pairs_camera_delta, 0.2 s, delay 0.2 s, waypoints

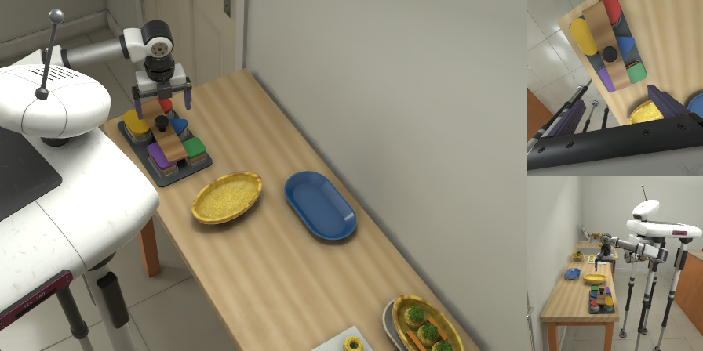R -248 -166 1639, -5 62 79, 95 -22 24, 110. Base. Camera 1418, 5 -61 -79

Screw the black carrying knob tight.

done
